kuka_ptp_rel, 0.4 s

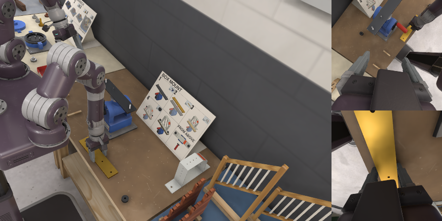R joints -28 44 79 57 -63 8 -3, 291 -98 16, 0 -14 -99, 100 7 -1, 56. L joints 31 0 26 120 39 42 -125, 344 251 386, 20 -38 -90, -88 -47 1, 94. Torso joints 936. Base. Camera -112 -826 1113, 55 50 -67, 77 -61 18

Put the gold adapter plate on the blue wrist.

R: PTP_REL {A1 0.26, A2 -6.94, A3 -5.79, A4 13.82, A5 5.34, A6 0.03, A7 -0.76}
R: GRIP(45.6)
L: PTP_REL {A1 0.03, A2 0.00, A3 0.02, A4 0.00, A5 0.01, A6 0.00, A7 -0.05}
